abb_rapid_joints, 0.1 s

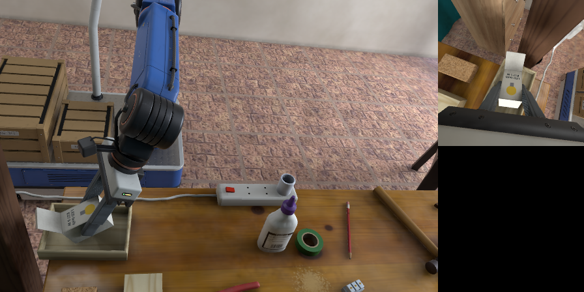R joints 92 33 60 -26 81 -103, 120 -936 61, -43 -10 -90, -23 97 1, 49. Camera 219 -1416 726, 21 71 -67, 98 -13 16
MoveAbsJ [92.2,32.7,59.8,-25.6,81.1,-102.9], vmax, fine, tool0;
g_MoveTo 49.4;

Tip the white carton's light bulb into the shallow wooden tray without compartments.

MoveAbsJ [94.1,33.8,56.8,-20.0,83.3,-106.1], vmax, fine, tool0;
g_MoveTo 48.2;
